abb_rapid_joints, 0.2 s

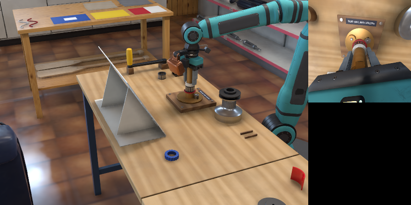R joints 5 -14 116 0 78 -36, 506 -40 930, 0 0 -100, -51 86 0, 43. Camera 884 1492 1648, -12 -88 -47, -99 14 -2
MoveAbsJ [5.1,-14.0,116.4,-0.1,77.5,-35.9], vmax, fine, tool0;
g_MoveTo 42.6;

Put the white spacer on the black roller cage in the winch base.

MoveAbsJ [5.1,-14.0,116.5,-0.1,77.5,-36.0], vmax, fine, tool0;
g_MoveTo 56.3;
